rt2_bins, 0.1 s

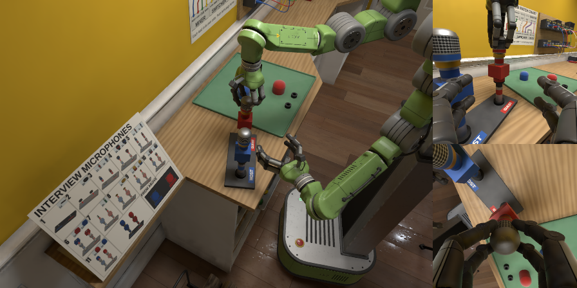R 486 20 230, 0 0 -100, 85 -53 0, 18, tips 19 -17 146, 18 18 146, -18 17 146, -18 -17 146. L 373 136 159, 61 -79 0, -79 -61 0, 97, tips 18 56 147, 18 -57 147, -18 -56 147, -18 56 147. Base. Camera 435 830 946, 12 -64 -76, -98 -20 0

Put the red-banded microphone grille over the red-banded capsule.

0 129 128 127 128 128 128 249 128 129 127 128 127 127 128 126 127 128 130 127 128 128 128 128 128 128 59 128 128 128 128 128 128 128 128 128 128 128 128 128 128 128
